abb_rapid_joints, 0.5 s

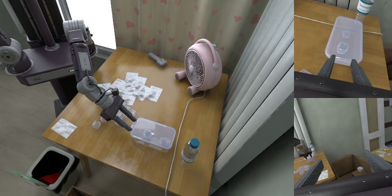R joints 94 15 136 64 99 24, 283 -344 254, 92 38 -7, 39 -92 3, 110. L joints -6 48 76 -59 41 94, 647 272 79, 49 51 -71, 72 -69 0, 43. Torso joints 494. Camera 1088 149 810, -58 26 -77, 39 92 2
T_ROB_R: MoveAbsJ [94.0,15.2,136.2,64.4,98.8,23.8], vmax, fine, tool0;
T_ROB_R: g_MoveTo 110.0;
T_ROB_L: MoveAbsJ [-6.0,47.9,76.2,-58.6,41.0,93.5], vmax, fine, tool0;
T_ROB_L: g_MoveTo 42.9;
Set_torso [494.1];

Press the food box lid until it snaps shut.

T_ROB_L: MoveAbsJ [-6.0,47.8,76.1,-58.4,41.2,93.1], vmax, fine, tool0;
T_ROB_L: g_MoveTo 53.9;
